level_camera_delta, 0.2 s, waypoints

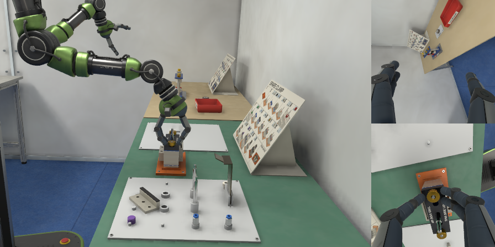R -32 371 1065, 0 100 -1, -100 0 9, 30, tips 0 -25 145, 12 23 146, -12 23 146. L -333 93 1835, 55 50 67, -32 87 -38, 126, tips 0 75 145, 12 -74 147, -12 -74 147. Base. Camera 1282, 1 28 96, 100 -4 0

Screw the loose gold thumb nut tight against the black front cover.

R500501500500497500500t500501500i500499500m500499500 L500500500500500500500 B501500500
